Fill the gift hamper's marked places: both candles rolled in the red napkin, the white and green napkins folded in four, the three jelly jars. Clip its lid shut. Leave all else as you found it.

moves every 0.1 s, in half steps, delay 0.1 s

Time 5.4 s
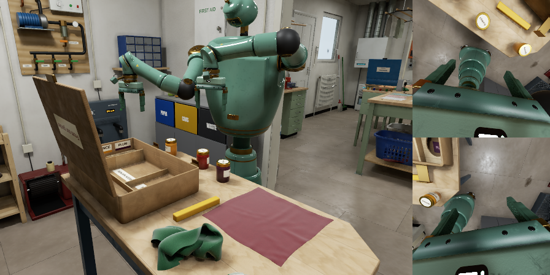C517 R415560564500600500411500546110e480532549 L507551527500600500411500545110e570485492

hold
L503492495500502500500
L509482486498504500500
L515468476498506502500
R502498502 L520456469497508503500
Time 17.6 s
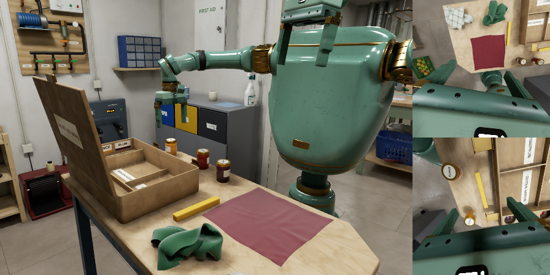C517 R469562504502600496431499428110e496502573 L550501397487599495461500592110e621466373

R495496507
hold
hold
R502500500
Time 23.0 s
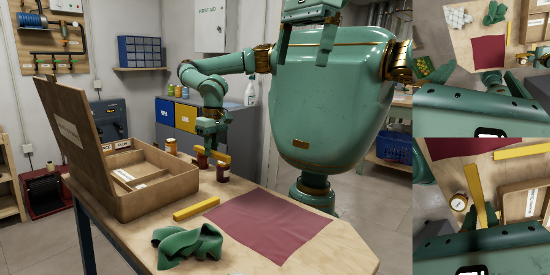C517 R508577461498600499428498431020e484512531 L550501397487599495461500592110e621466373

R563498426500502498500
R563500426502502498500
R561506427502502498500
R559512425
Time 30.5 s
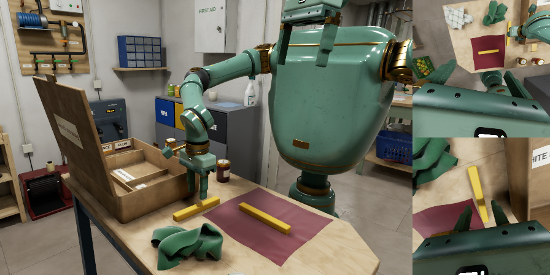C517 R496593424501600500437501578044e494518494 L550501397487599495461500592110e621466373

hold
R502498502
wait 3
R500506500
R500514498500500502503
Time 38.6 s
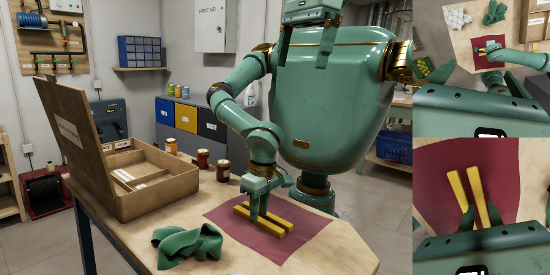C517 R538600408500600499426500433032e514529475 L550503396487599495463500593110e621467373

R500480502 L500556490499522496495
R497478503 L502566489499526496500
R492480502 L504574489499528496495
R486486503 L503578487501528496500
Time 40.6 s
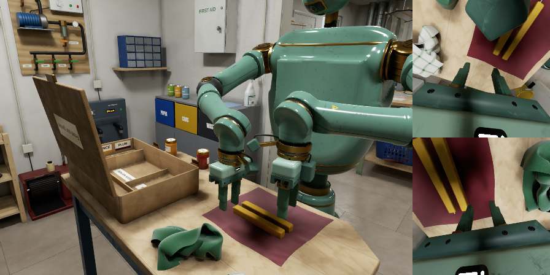C517 R518594411500600500427500432036e505525481 L547581383501600500561499579041e619525371

R479502505 L467560499500520502495
R482500504 L473548500498518502500
R486500503 L480534500498514502500
R492500502 L488516501
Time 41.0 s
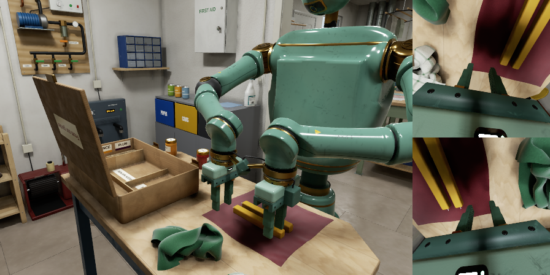C517 R513595412500600500427500432036e504525483 L541593382501600500572499569036e613533377

L496504501
hold
hold
hold
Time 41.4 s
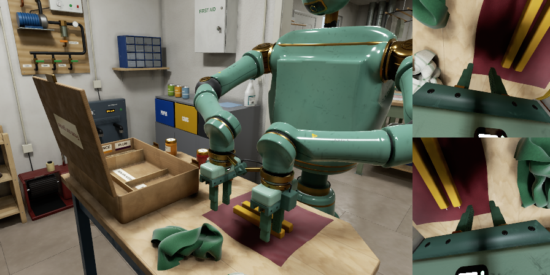C517 R513595412500600500427500432036e504525483 L540595382500600500573500568036e612534378

hold
L500498500
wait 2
R500504502 L500504502
R500512502 L500512502
R500524502 L500522502
R502530502 L500530502500502500500
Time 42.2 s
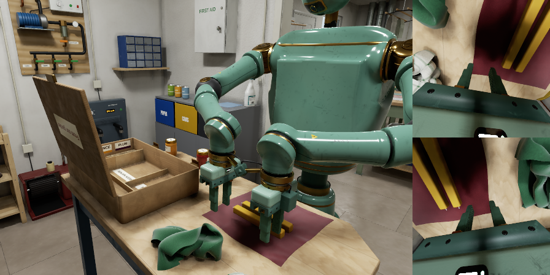C517 R513596412500600500427500432036e504526483 L540596382500600500573500568036e612534379

R502534502498502500500 L500536502
R500532502 L500534502
R500526502 L500526502
R500516500 L500518502
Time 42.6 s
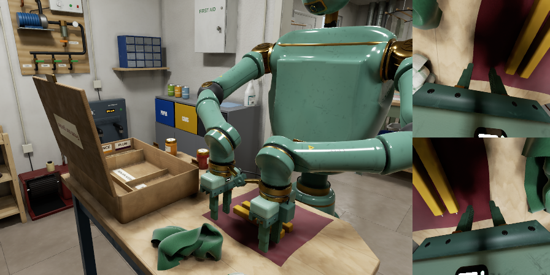C517 R513603412500600500426500433036e506530483 L540603382500600500574500568036e612538381

R502508500 L500510502
hold
hold
hold
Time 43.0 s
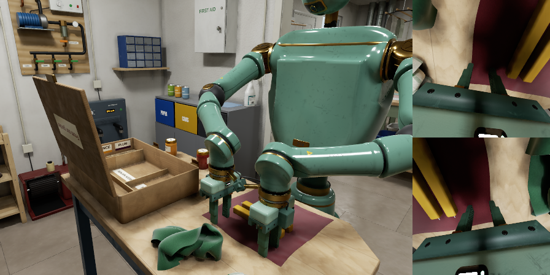C517 R513605412500600499426500433036e507531483 L540606383500600500574500568036e611539382

R500500502
R500504502 L502502500
R500506500 L502504500
R500506500 L500506500
L500506500
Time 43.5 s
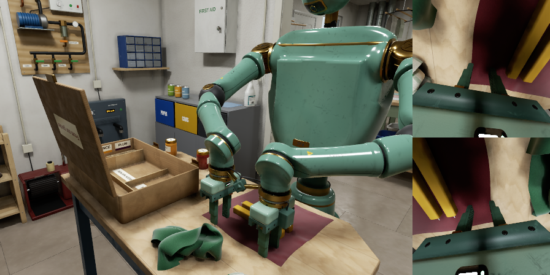C517 R513606412500600499426500433036e508531483 L540606383500600500574500568036e612539382

hold
hold
hold
R500504502500500500495 L502506502500500500495
R503504503
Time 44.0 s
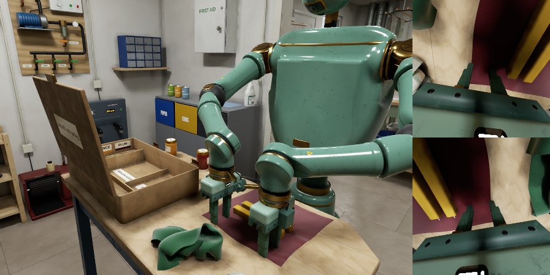C517 R513606412500600499426500433036e508531482 L540606383500600500574500568036e611539382

R503504503500500500494 L505506503500500500494
R505506503 L505506505
R505506505500500500496 L507506505500500498496
R506504507 L507506505
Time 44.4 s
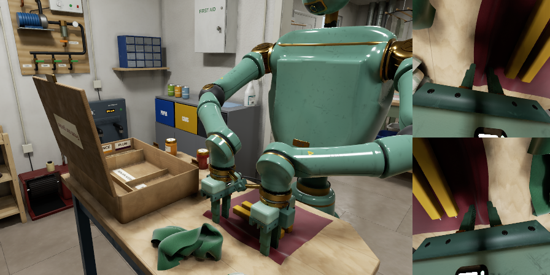C517 R513606413500600499426499432023e507531483 L541606383500600500574500568022e612539382

R503506505500500500496 L505506505500500500495
R505506505 L505506505
R505506505502500500495 L507506505500500500496
R505504505 L507506505
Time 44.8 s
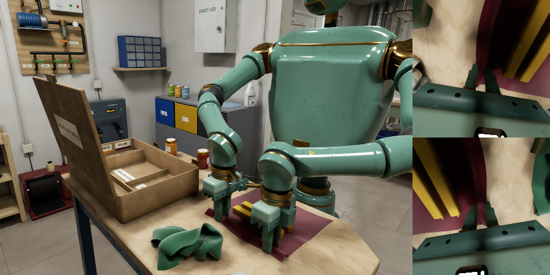C517 R514606414500600499426499432014e507532484 L541606384500600500574500568013e613539381

R503504505500500500496 L507506505502500498496
R503506505 L508506506
R503506505500500500497 L505506505500500500497
R506506507 L507506505
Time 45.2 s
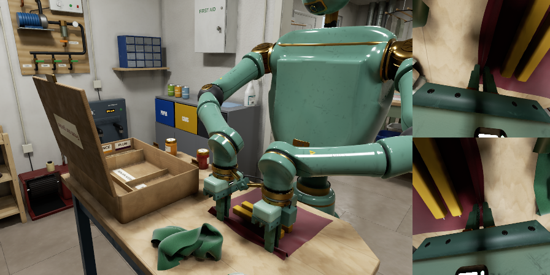C517 R515606414500600499426499432006e506532484 L542606385500600500574500568007e613539381

R506506507 L507506505
R506506507 L508506506
hold
hold
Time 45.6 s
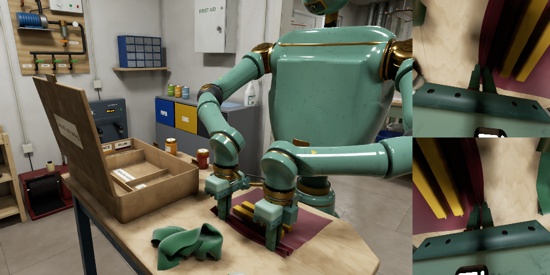C517 R516606415500600499426499432006e506532485 L543606386499600500574500568007e615540381

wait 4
R502498502502500498500 L505500505502500498500
R503490503503500497500 L508494506
R505482503502500500500 L508484506500498500500
R505476505498500502500 L506478507497498503500
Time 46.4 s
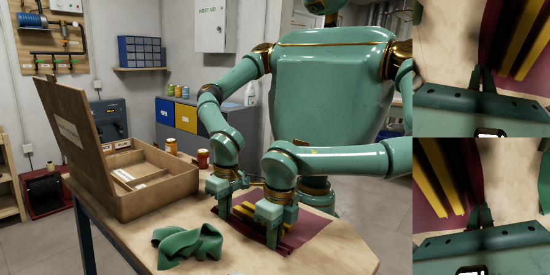C517 R516605415501600500426501432006e506531485 L544606386500600501574499568007e615540381

R508476508495500505500 L508476508495500503500
R510478510494500508500 L510478510493500506500
R512480510494500508500 L511478512494500508500
R515480511495500507500 L515482511495500507500
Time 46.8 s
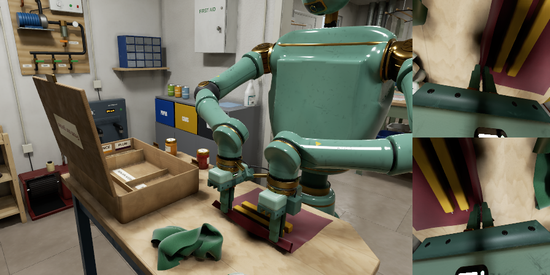C517 R518600417497600497427496432006e503529487 L545601388498600497573504568007e618538378

R515484513495500507500 L516484515495500505500
R518488516493500506500 L518488516493500506500
R518490518493500506500 L518490518494500508500
R521492520494500508500 L520494518494500508500
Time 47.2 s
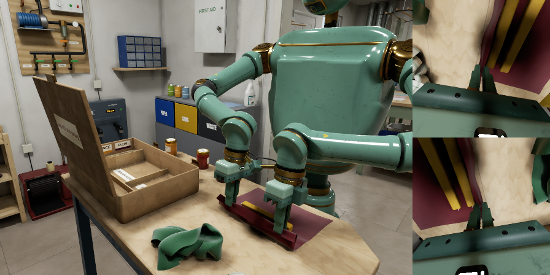C517 R521597419492599493427489433006e500528490 L548598391493599493573511568007e622538376

R518498518495500507500 L520498518493500506500
R518502518495500507500 L520502516495500505500
R520504518495500507500 L518504518495500507500
R520504518493500506500 L520504518494500508500
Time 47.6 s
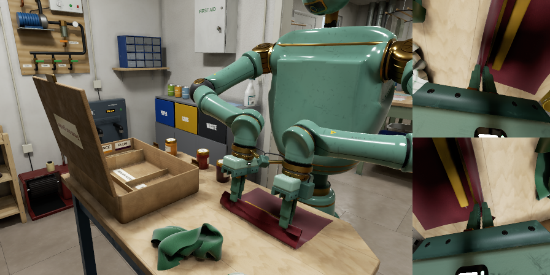C517 R524596423487598488428483433006e499528493 L552597394488598488572517567007e627539376

R520504518493500506500 L520504518493500506500
R518506518494500508500 L518506518493502506500
R518506516 L518508516495502505500
R518506515497500503500 L518506515497500505500
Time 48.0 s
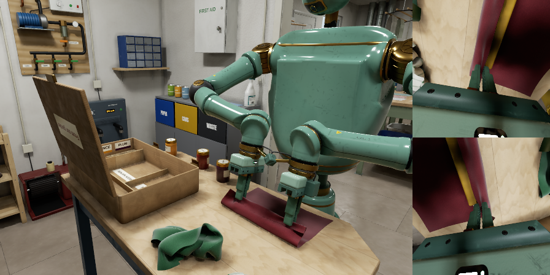C517 R528597427482597483428476434006e498529494 L556598398483597483571524566007e631540376

R515506513497500503500 L515506513
R513506511497500505500 L513506511497500503500
R510506510497500505500 L510506510497500503500
R510506508 L510504510497500505500
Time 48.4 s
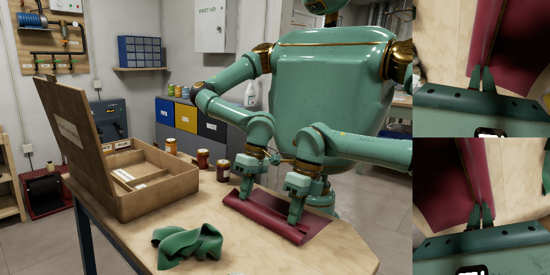C517 R532599430479596481429472435006e499531495 L560600401480596481570528565007e634542377

hold
R503500503498500500500
hold
hold
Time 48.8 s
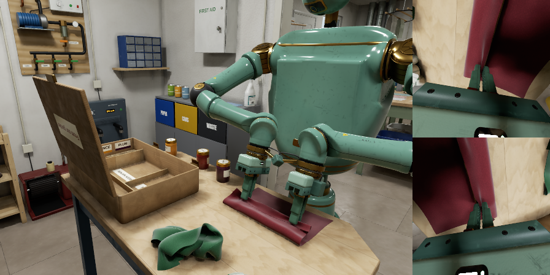C517 R533599431478595480430470436006e499532496 L561600402478595480570530565007e635543377

hold
hold
R502496500502500500507 L500496502500500498506
R504494501502500500518 L503494503502500498517
R509496504503500497500 L505494505503500497500
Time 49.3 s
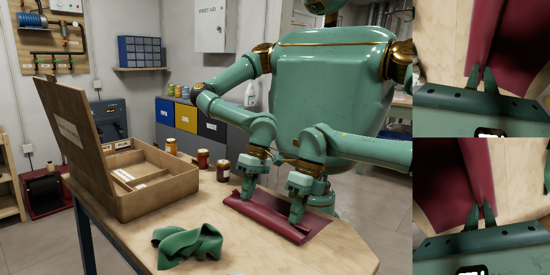C517 R533599431478596480429471435024e499532496 L561600402479596480570529565024e635543377

R512498508507500494500 L508498506505500495500
R510498508508500492500 L510500508508500490500
R510500510508500490500 L510500510510500490500
R513500511510500490500 L511498512510500490500
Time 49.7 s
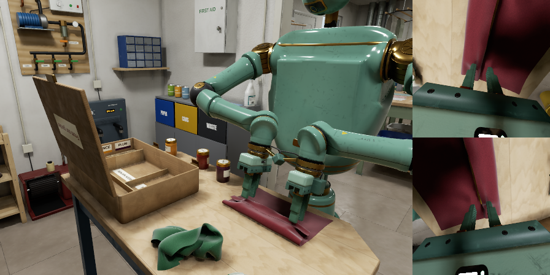C517 R535599432483597484428477434024e499531495 L562599403484597484571523566024e634542376

R515500513510500490505 L513498513508500490505
R516500515510500490500 L516500515510500490500
R516502517510500488500 L518502516510500490500
R518502518510500488500 L520502516510500488500
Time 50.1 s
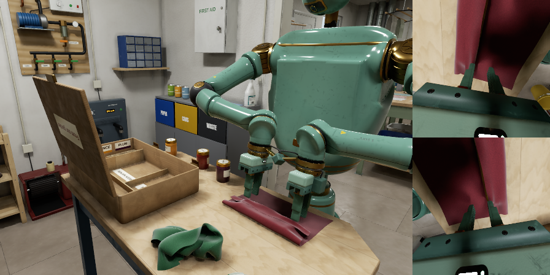C517 R538599435490599492427487433029e499531495 L565599406491599492573513567029e633541376

R521500520510500490503 L523502519510500488503
R526500523510500490500 L524500523510500490500
R528498524508500490504 L528498524508500490504
R531496528507500494500 L533496527
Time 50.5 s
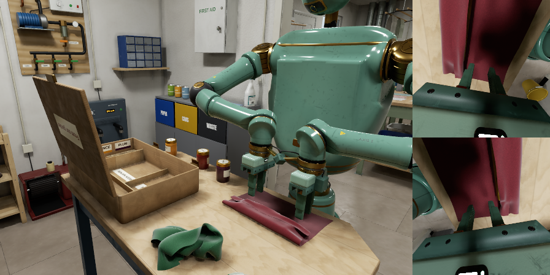C517 R543599439498600498426497432036e498531495 L570600411498600498573502568036e633540376

R532494532 L534494531503500497500
R531494528500500500500 L531494528
R523498521 L524498523
R515502513 L516502515
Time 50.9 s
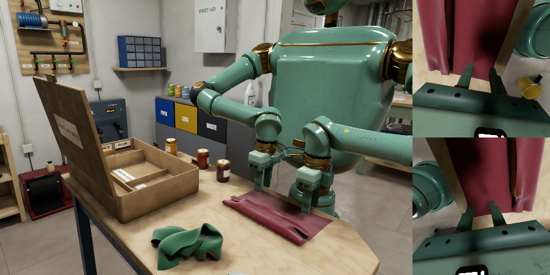C517 R549598445500600500426500432036e498531495 L576599416500600500573500568036e635540375

R508504508 L508504508
R505502505
L502500502
hold
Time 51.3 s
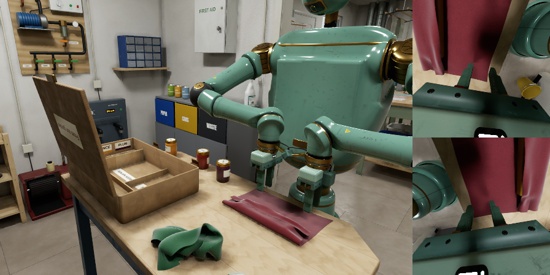C517 R550599447500600500426500432036e499531495 L578599418501600500573499568036e636541375

hold
R494498491 L488496494
R487494478 L477492489
R478492468500500498500 L465490481
R473490461 L456490479
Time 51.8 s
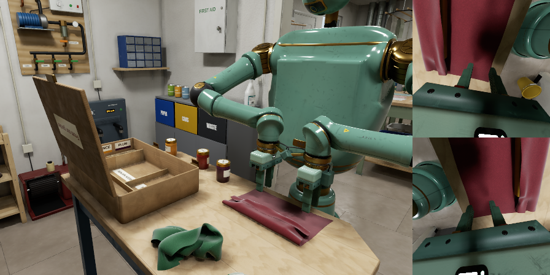C517 R549598445500600500426500432036e499531495 L576599417501600500573499568036e635540375

R467490454 L449490473
R462494449 L448492469498498502500
R463498453 L451496466
R469502462 L459500472e479504507
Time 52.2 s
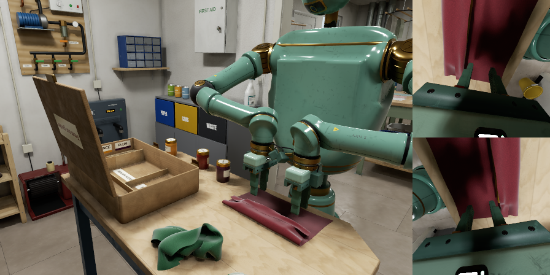C517 R542597435501600500426501432036e499529492 L566597411500600500573500568036e628538375

R478504474 L471504480
R486508485 L481510490
R494506493 L493508495
L498502498500500500500
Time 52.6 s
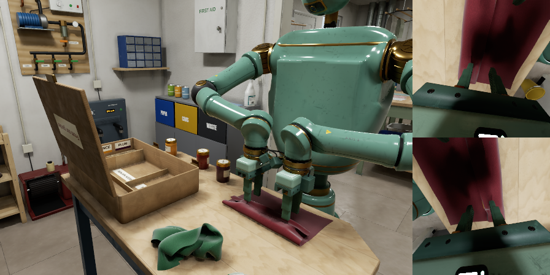C517 R537598429501600500426501432036e501529490 L559598406500600500573500569036e625539377

hold
hold
L502500502
R500500502
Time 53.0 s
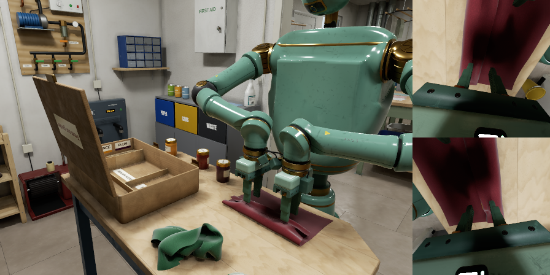C517 R537598429501600500426500432036e501529490 L558598406500600500573500568036e624539377

R500502502
L500500500
L500502500
R500500500
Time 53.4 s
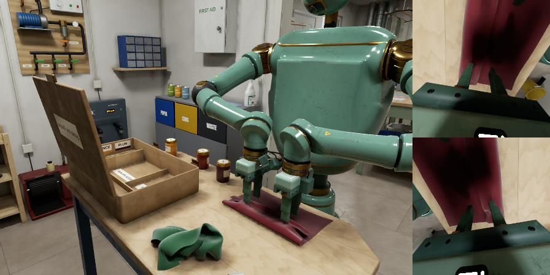C517 R537599429501600500426500432036e501530490 L559599406500600500573500569036e625539377

R502500500 L500502502
R505502503 L503500505
R508502506 L508500506
R508500508 L510500508
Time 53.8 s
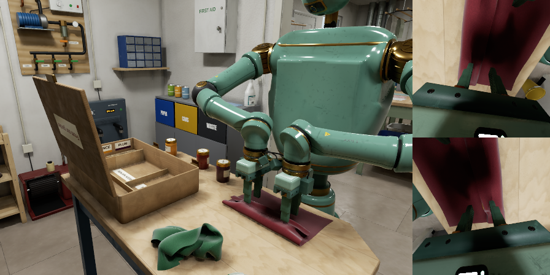C517 R538599429501600500426500432036e501530490 L559599407500600500573500568036e625540377

R508500508 L510502508
R508500508 L510502508
R510502508 L508502508
R510502508 L508500508
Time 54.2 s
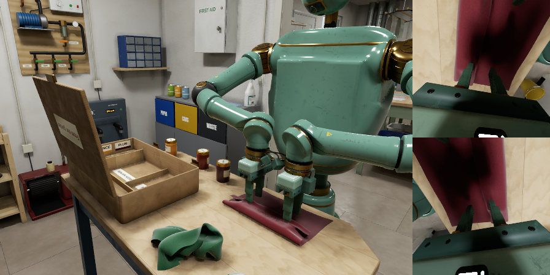C517 R539599431500600500426500432036e501530491 L561599408500600500573500569036e626540377

R510500508 L508500508
R508500508 L510500508
R508502508 L510502508
R508502508 L508502508
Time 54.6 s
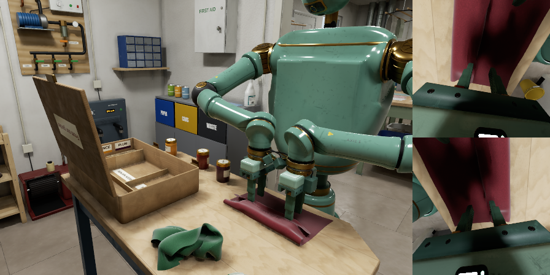C517 R541600432500600500426500432036e501531491 L563600410500600500573500568036e627541377

R510500508 L508500508
R510500508 L508500508
R510500508 L510502508
R508502508 L510502508
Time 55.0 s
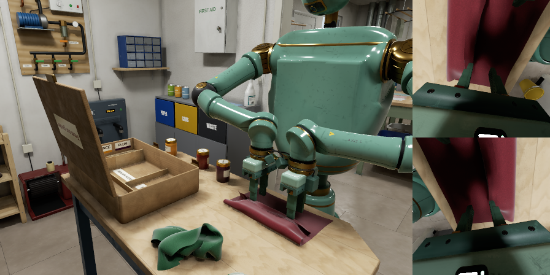C517 R543600434500600500426500432036e501531491 L564600411500600500573500569036e628541377

R508502508 L508500506
L505500505
hold
hold
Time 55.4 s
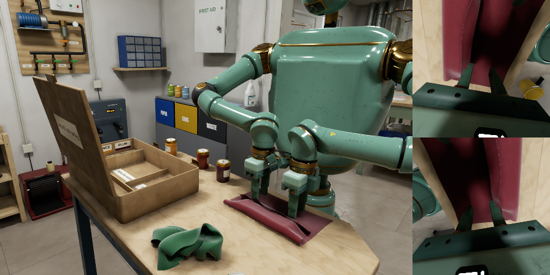C517 R544600435500600500426500432036e501531492 L566600413500600500573500568036e628541377

hold
hold
hold
hold
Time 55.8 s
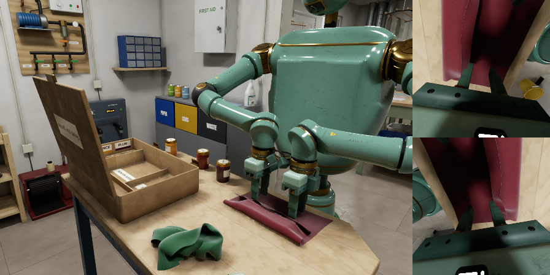C517 R544600435500600500426500432036e501531492 L566600413500600500573500569036e628541377

hold
R505502505 L505504503500502500500
R510508510 L508508506
R513510513 L512510510
R511508514 L514508509500502500500
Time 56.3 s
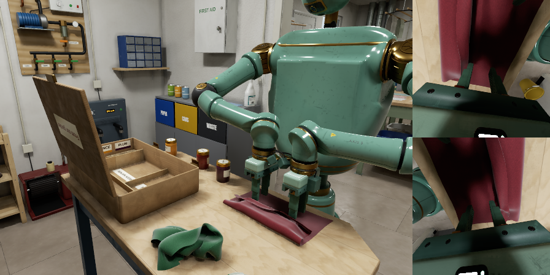C517 R545602436501600500426500432036e501532492 L567602413500600500573500568036e629542377

R507504513500494500500 L514506507500508500500
R505500511500486500503 L513502503500514500503
R503498514500478500500 L516500500500520500500
R502498518500472500494 L518498500500528500494
